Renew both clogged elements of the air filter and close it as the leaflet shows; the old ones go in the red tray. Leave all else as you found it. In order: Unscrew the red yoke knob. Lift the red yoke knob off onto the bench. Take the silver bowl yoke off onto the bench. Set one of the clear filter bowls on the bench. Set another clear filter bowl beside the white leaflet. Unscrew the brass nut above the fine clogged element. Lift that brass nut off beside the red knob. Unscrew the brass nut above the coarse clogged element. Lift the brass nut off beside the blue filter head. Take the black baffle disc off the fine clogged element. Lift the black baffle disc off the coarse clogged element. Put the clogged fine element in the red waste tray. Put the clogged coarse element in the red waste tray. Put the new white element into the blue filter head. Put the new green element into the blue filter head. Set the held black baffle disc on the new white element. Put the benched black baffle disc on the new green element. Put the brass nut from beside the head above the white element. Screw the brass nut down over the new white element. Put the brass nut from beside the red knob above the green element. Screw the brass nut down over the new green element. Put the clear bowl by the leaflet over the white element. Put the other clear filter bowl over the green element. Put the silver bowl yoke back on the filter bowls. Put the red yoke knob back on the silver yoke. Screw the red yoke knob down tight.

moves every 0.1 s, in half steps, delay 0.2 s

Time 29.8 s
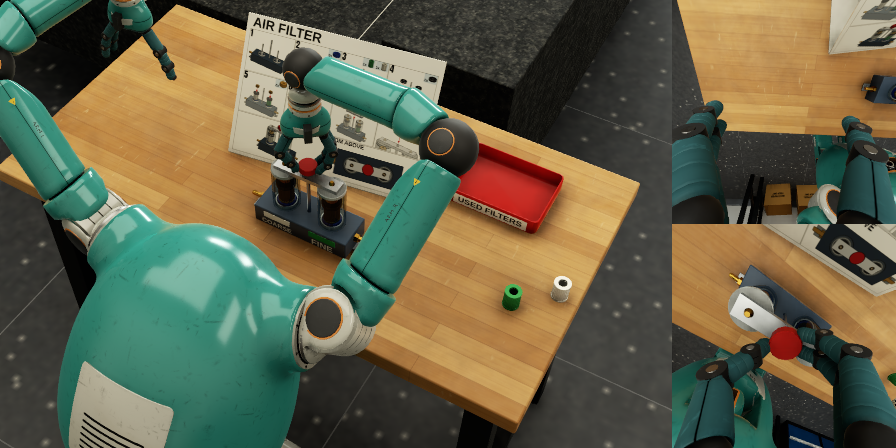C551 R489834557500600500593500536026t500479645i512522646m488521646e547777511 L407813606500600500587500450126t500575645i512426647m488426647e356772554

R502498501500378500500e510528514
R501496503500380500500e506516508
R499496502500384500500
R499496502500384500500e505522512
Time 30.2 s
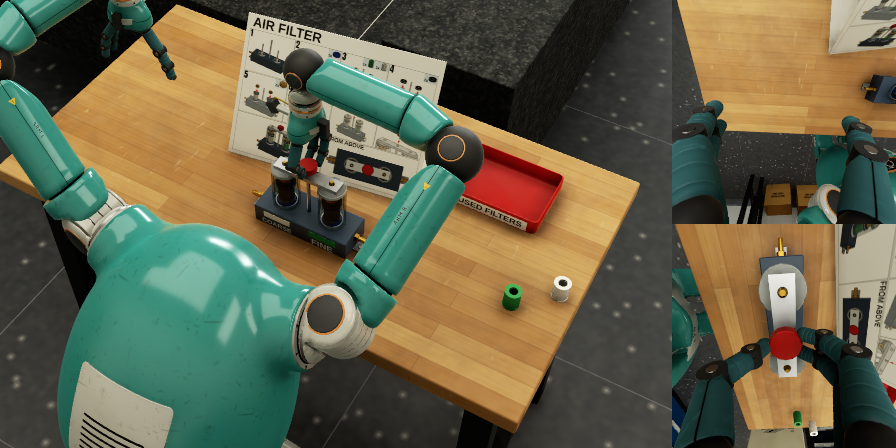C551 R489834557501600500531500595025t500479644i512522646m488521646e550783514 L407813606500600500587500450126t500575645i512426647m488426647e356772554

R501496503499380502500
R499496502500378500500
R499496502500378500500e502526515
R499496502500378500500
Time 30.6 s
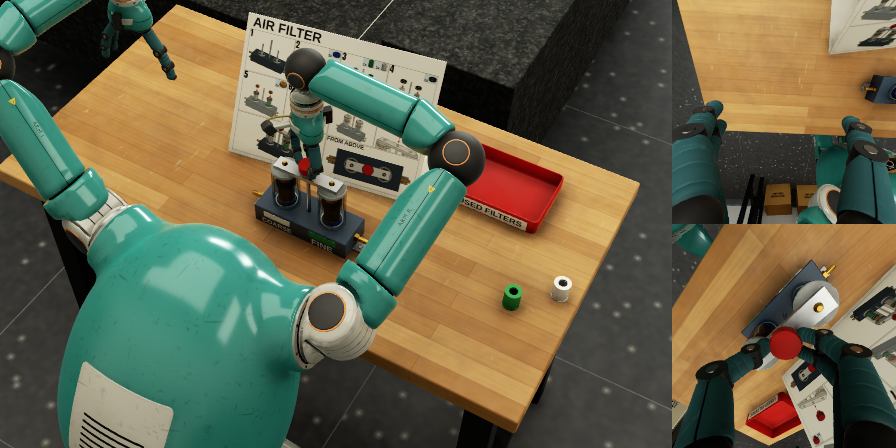C551 R489834557500600500447500585025t500479644i512522646m488521646e551790517 L407813606500600500587500450126t500575645i512426647m488426647e356772554

R499498502500380500500
R499498502500380500500e497526516
R497498501500378500500
R498498499500380500500e496504505
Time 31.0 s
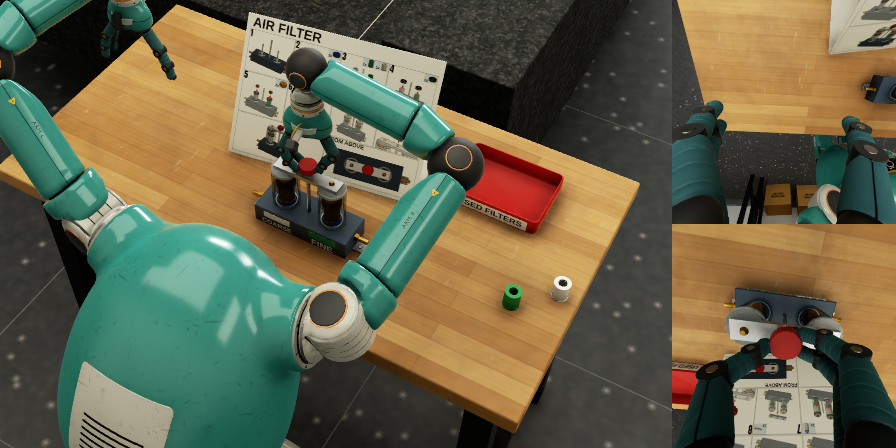C551 R490834557500600500401499512025t500479644i512522646m488521646e552796520 L407813606500600500587500450126t500575645i512426647m488426647e356772554

R498496499501384498500e496494501
R498496499501384498500
R498496499500384500500e497502503
R498496499500384500500e499492497
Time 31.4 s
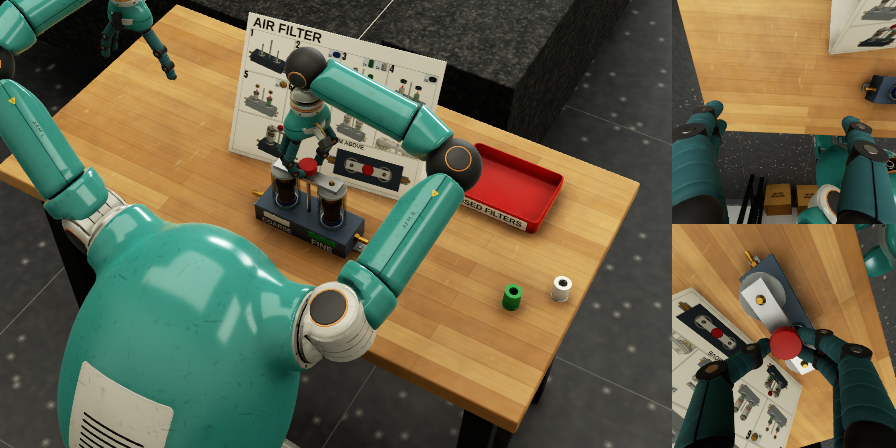C551 R489834558500600500427500431025t500479644i512522646m488521646e551798522 L407813606500600500587500450126t500575645i512426647m488426647e356772554

R498496499500384500500e497498501
R500496500500384500500t500520492i500483495m500484495e497498501
R500496500500386500500t500501500i500499500m500499500e499488496
R501498498502406501500t500498500i500501500m500501500
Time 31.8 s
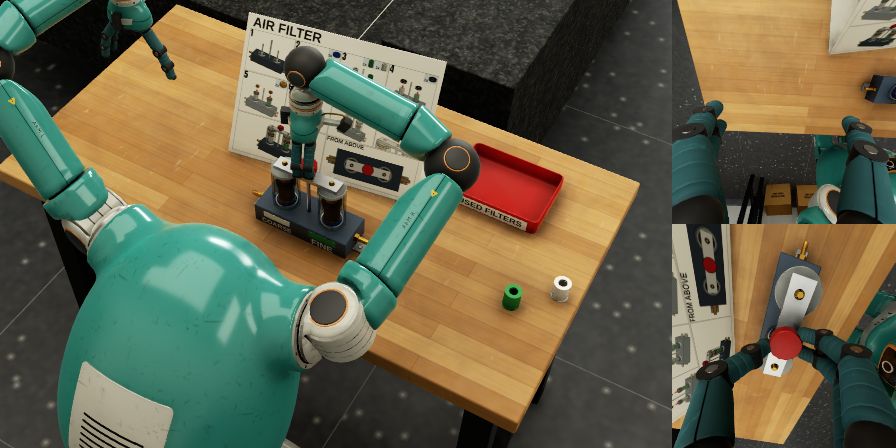C551 R489834558499600499504499400026t500479644i512522646m488521646e551798522 L407813606500600500587500450126t500575645i512426647m488426647e356772554

R501498498502452501500t500498500i500502500m500502500
R500500500500508500500t500497499i500503499m500503499
R500500500500568500500t500494500i500507500m500507500
R500500500500606500500t500493500i500506500
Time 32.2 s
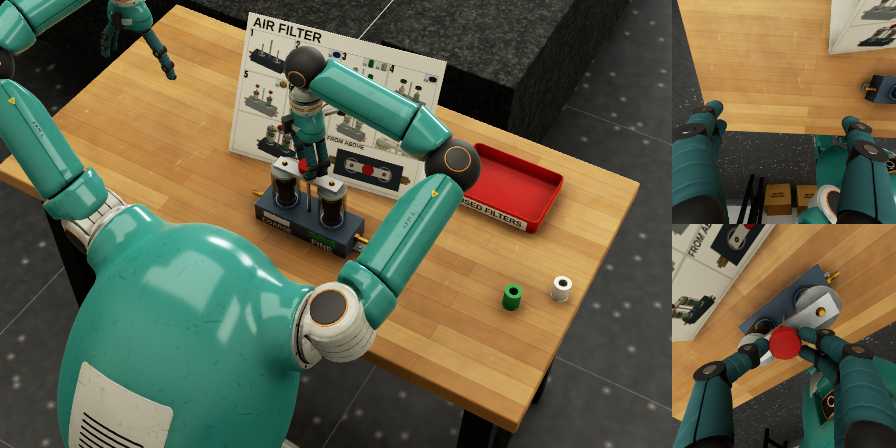C551 R489834558500600500540500408032t500475645i512524646m488524647e551797522 L407813606500600500587500450126t500575645i512426647m488426647e356772554

R503500499500620500500e500472485
R503500499498622499500
R503500499500622500500e499470483
R500500500500620500500
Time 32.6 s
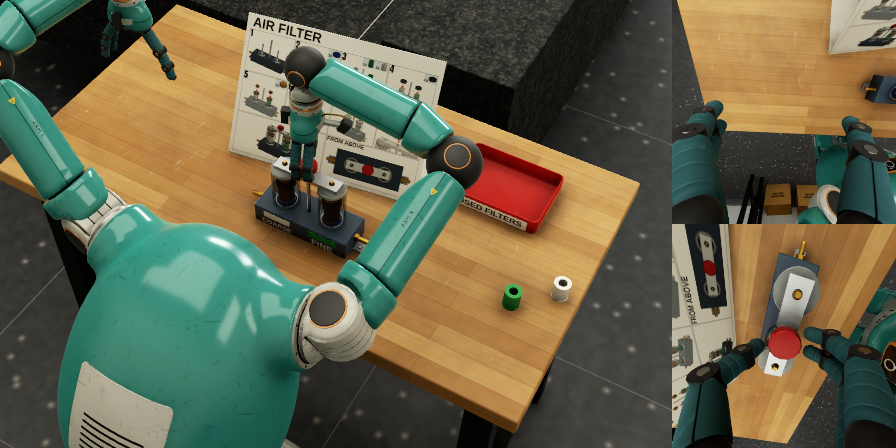C551 R489834557500600500459500409044t500469645i512530646m488530647e551792519 L407813606500600500587500450126t500575645i512426647m488426647e356772554

R501500498500620500500e497468482
R501498498500622500500
R501500498500620500500e495468484
R500502500500620500500
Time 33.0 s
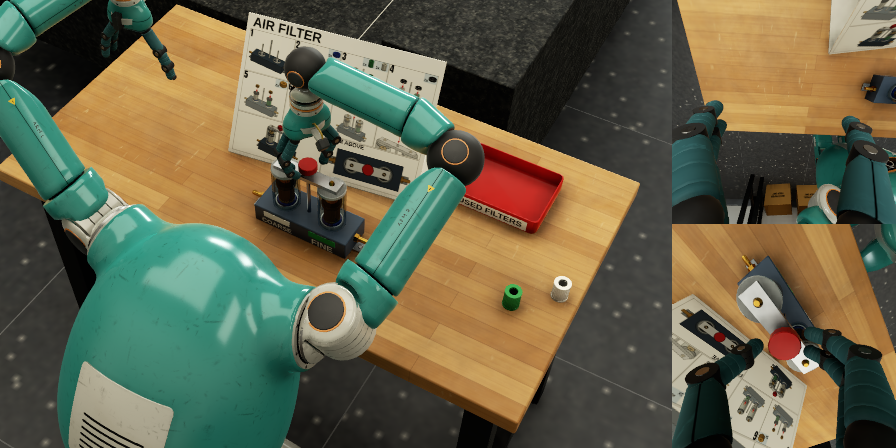C551 R489833557500600500403500475045t500468645i512530646m488530647e550786516 L407813606500600500587500450126t500575645i512426647m488426647e356772554

R500500500500620500500e491468482
R499500497500622500500
R498498499502622501500e489468482
R498500499502620501500
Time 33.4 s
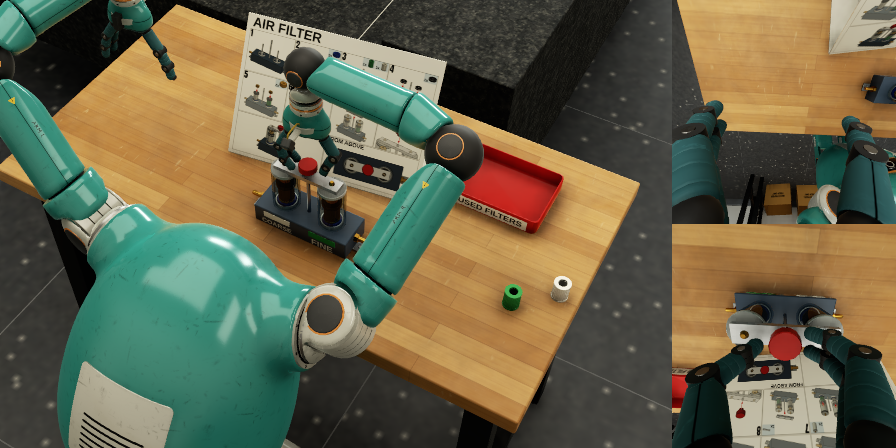C551 R489834557500600500420500560045t500468645i512530646m488530647e549779512 L407813606500600500587500450126t500575645i512426647m488426647e356772554

R500500500500620500500e485466481
R500500500499620502500
R498498499500622500500e481466481
R500500500500620500500
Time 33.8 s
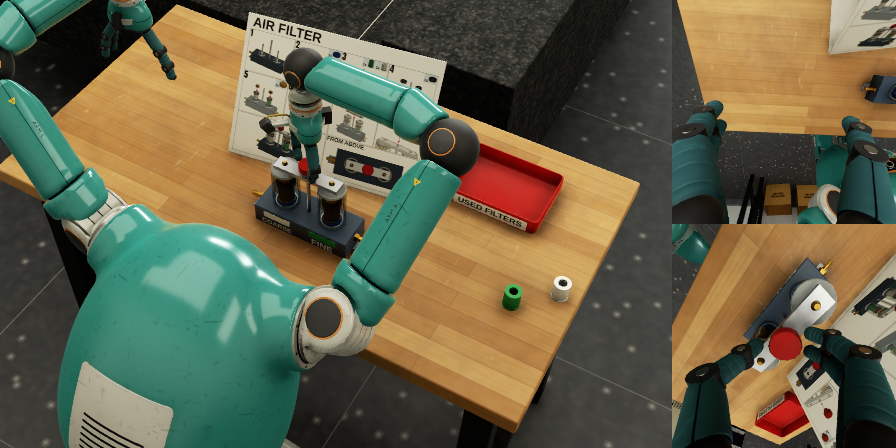C551 R489834557500600500497500600045t500468645i512530646m488530647e546772508 L407813606500600500587500450126t500575645i512426647m488426647e356772554

R499500502500618500500e492486493
R500500500500616500500e497496497
R499500502500614500500e498498499
R499500502500614500500t500505500i500495500m500494500e501502503
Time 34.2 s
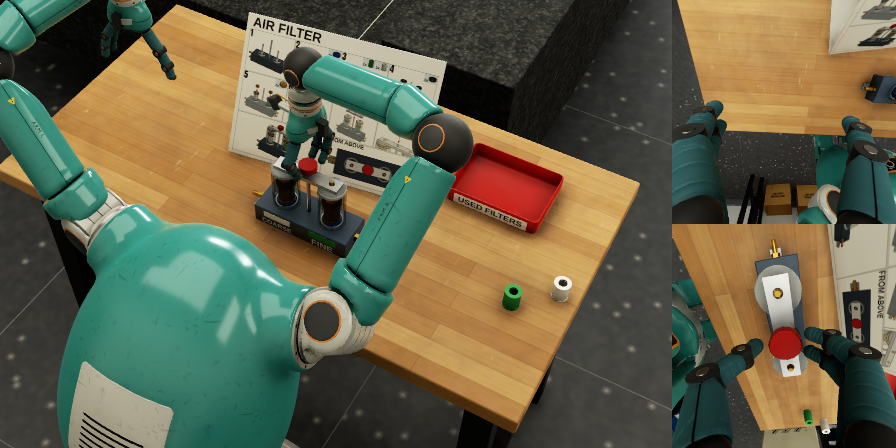C551 R489834557500600500575500566045t500468645i512530646m488530647e543769506 L407813606500600500587500450126t500575645i512426647m488426647e356772554

R499500502500616500500t500511500i500488500m500488500e499500502
R499502502500604500500m500488500
R499500502500562500500t500510501i500494500m500495500
R500500500500522500500t500501500i500500499
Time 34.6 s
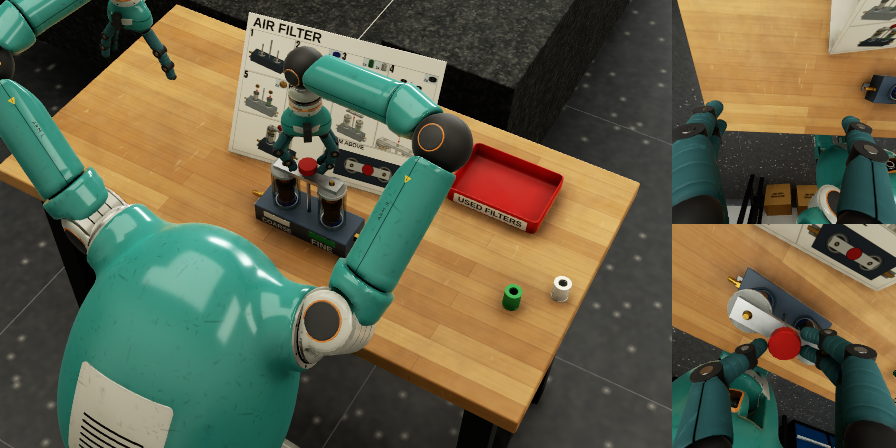C551 R489834558500600500600500491030t500476645i512522647m488523647e543768506 L407813606500600500587500450126t500575645i512426647m488426647e356772554

Rt500516494i500488496m500485495
Rt500529485i500476490m500473489
R500500500t500537478i500469486m500467484
hold
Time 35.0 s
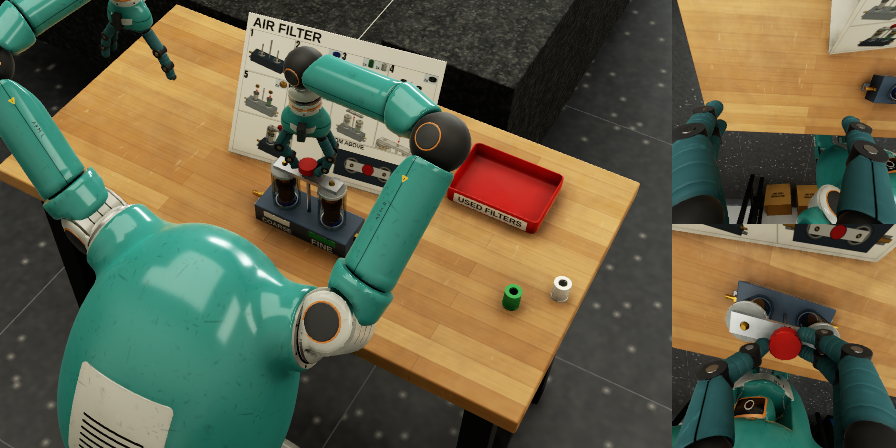C551 R489834557500600499598500481026t500478645i512521646m488521647e542767506 L407813606500600500587500450126t500575645i512426647m488426647e356772554

R500500500500470500500t500537478i500469486m500467484e518528516
R501498498500422500500m500467485e534558532
R501498498500390500500t500536479
R501498498500380500500
R501498498500378500500
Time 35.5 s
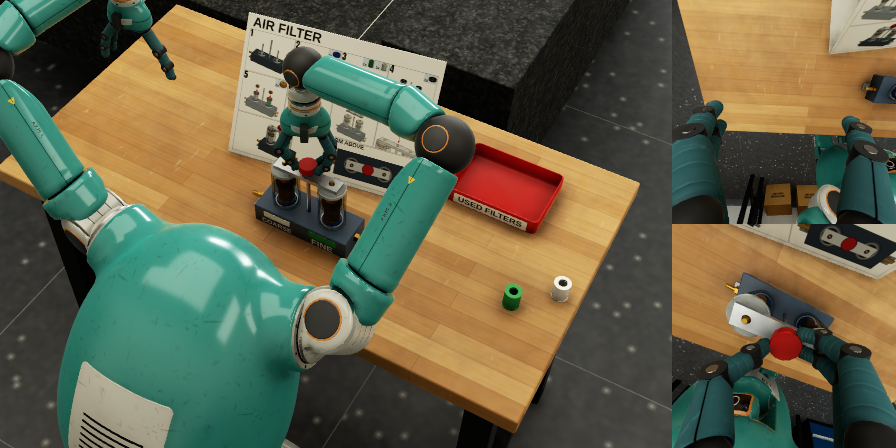C551 R489834557500600499598500518025t500479645i512521646m488521647e547776511 L407813606500600500587500450126t500575645i512426647m488426647e356772554

R501498498499378502500e512530514
R501498498499380502500e510522509
R500498500500382500500e506516508
R500498500500384500500
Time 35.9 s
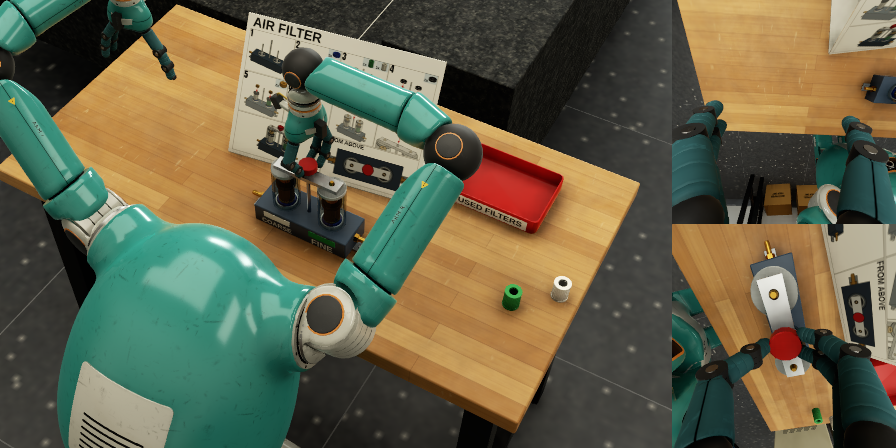C551 R489834557500600500547500588025t500479645i512521646m488521647e550782514 L407813606500600500587500450126t500575645i512426647m488426647e356772554

R500498500500382500500
R500498500498380499500e504526514
R500496500498378499500
R499496502500378500500
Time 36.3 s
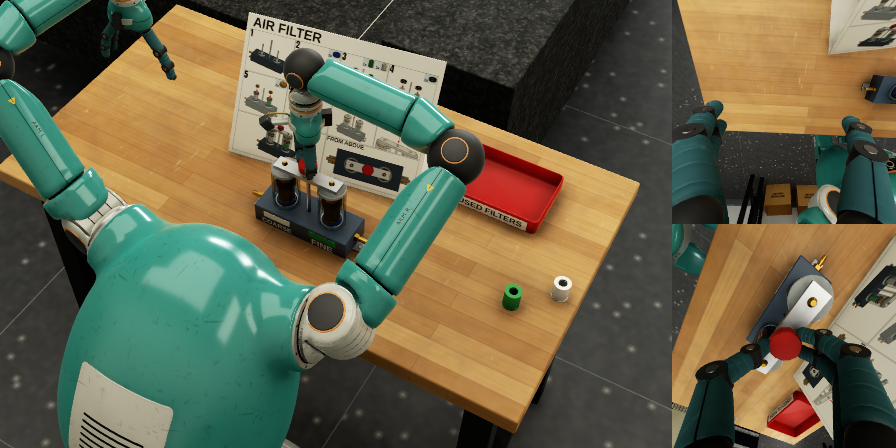C551 R489834557500600501463499593025t500479645i512521646m488521647e551788517 L407813606500600500587500450126t500575645i512426647m488426647e356772554

R499498502500378500500e502528515
R500498500500378500500
R499498502498378499500
R500498500498380499500e498526514
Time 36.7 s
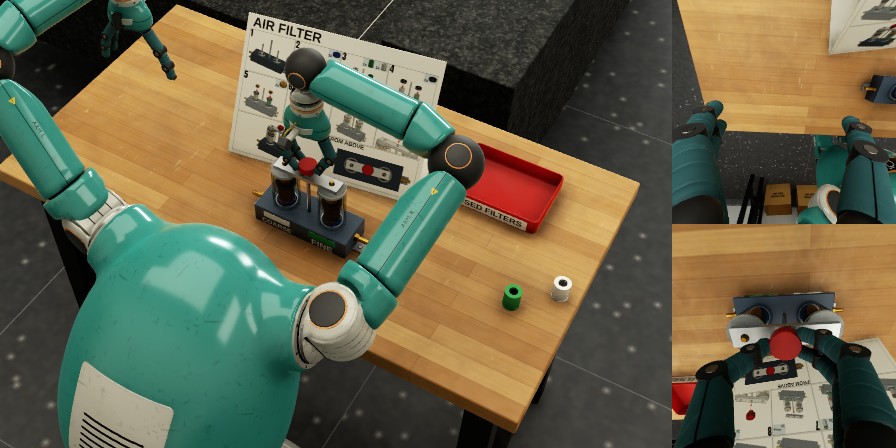C551 R489834557500600501404500529025t500478645i512521646m488521647e552794520 L407813606500600500587500450126t500575645i512426647m488426647e356772554

R500498500500384500500e499506504
R498498499501384498500e497498501
R497498501501384498500e497498501
R497498501500384500500e496494501
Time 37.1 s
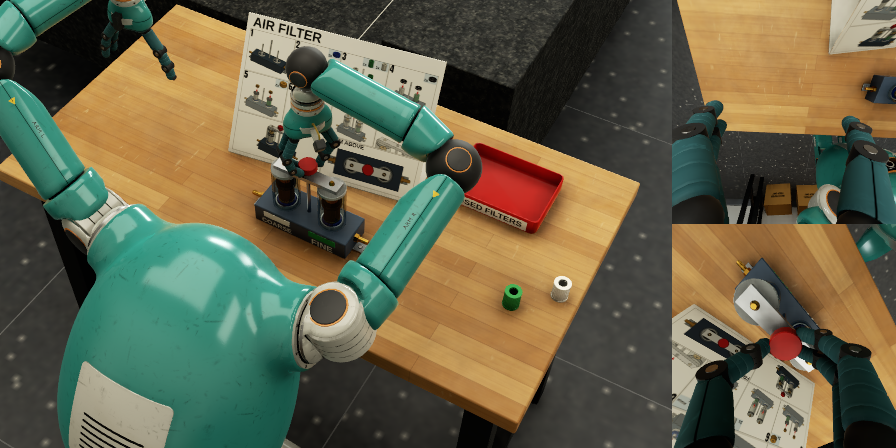C551 R489834558499600500416499445025t500479645i512521646m488521647e551798522 L407813606500600500587500450126t500575645i512426647m488426647e356772554

R498498499500384500500e501494496
R498498499500384500500t500525488i500479492m500478491e499492497
R498498499500384500500t500506498i500495499m500494499e498496499
R498498499502396501500t500499500i500501500m500501500
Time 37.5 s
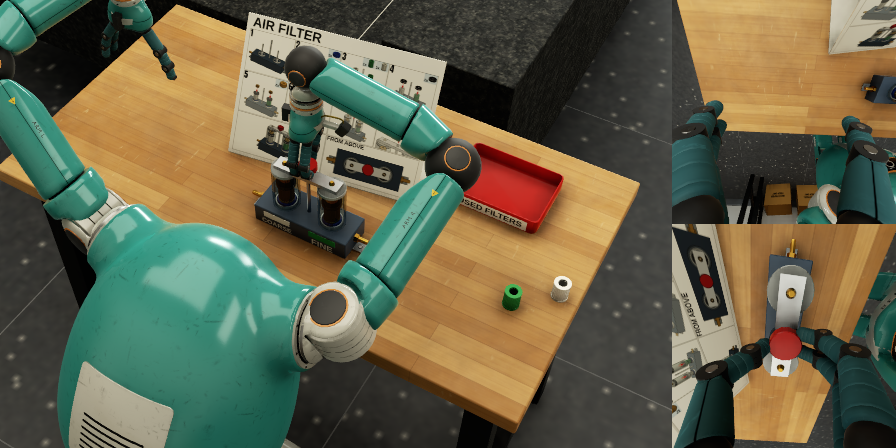C551 R489834558500600500487500401025t500478645i512521646m488521647e551797521 L407813606500600500587500450126t500575645i512426647m488426647e356772554

R498498499502438501500t500498500i500502500m500502500
R500500500500490500500t500498500i500503500m500503500
R500500500500552500500t500496500i500505500m500506500
R502500501500598500500t500492500i500507500m500508499
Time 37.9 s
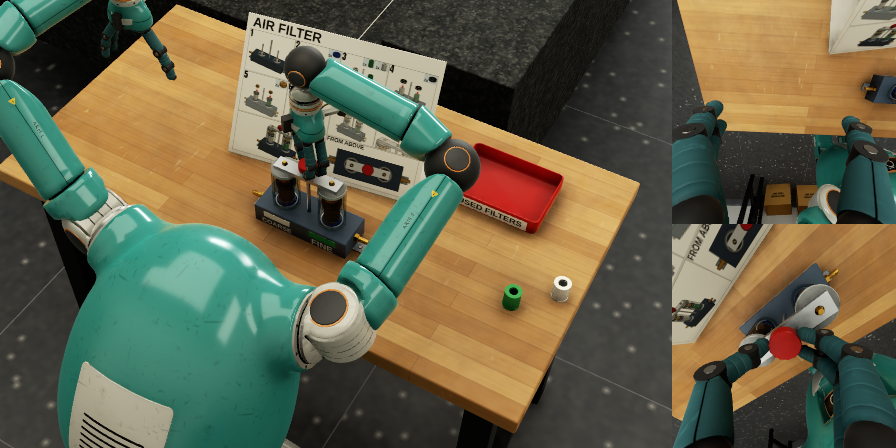C551 R489833558500600500544500410031t500475645i512524647m488523647e551798522 L407813606500600500587500450126t500575645i512426647m488426647e356772554

R502500501500616500500t500494500m500506499
R502500501500620500500i500503500
R501500498500622500500m500501500e501470484
R501500498500622500500
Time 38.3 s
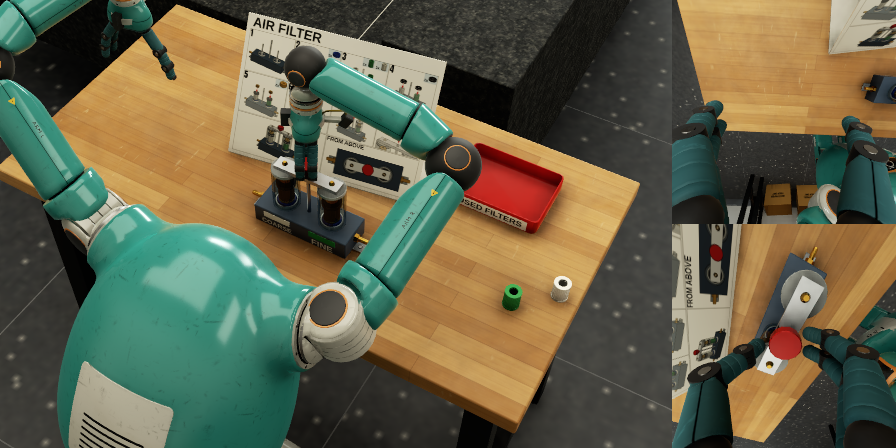C551 R489833558500600500476500403044t500469645i512530647m488530646e551794520 L407813606500600500587500450126t500575645i512426647m488426647e356772554

R503498499500620500500e497466482
R503500499500620500500
R501500498500620500500
R501500498499622502500e495470484
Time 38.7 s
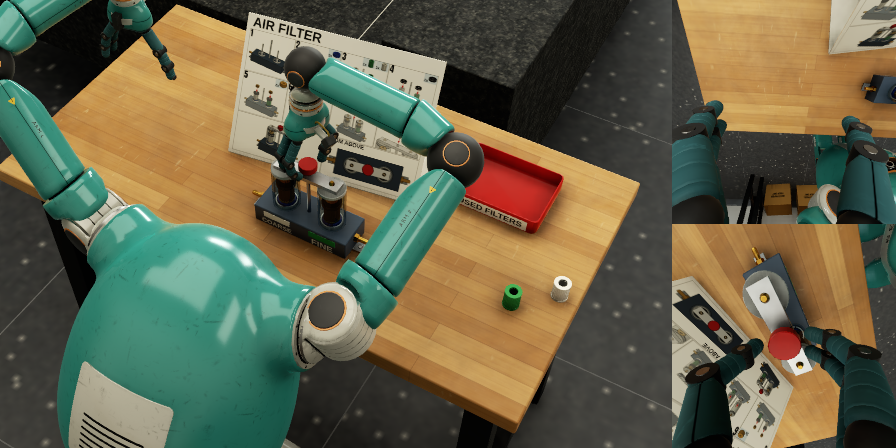C551 R490833557500600500409500458045t500468645i512530647m488531646e551787516 L407813606500600500587500450126t500575645i512426647m488426647e356772554

R500498500499622502500
R498498499500620500500e491466482
R498500499500620500500
R498500499500620500500e489468482
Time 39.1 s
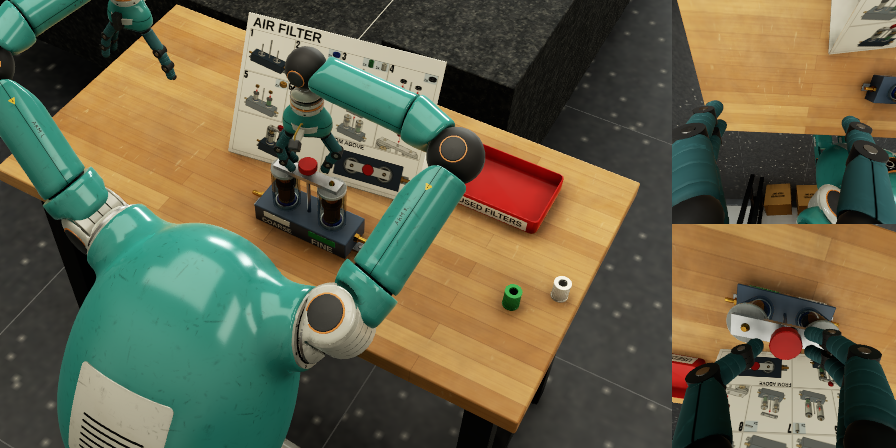C551 R489833557500600500411500545045t500468645i512530647m488531646e549781513 L407813606500600500587500450126t500575645i512426647m488426647e356772554

R501500498500620500500
R500498500500622500500e485466481
R498500499500622500500
R498500499500620500500e481466481
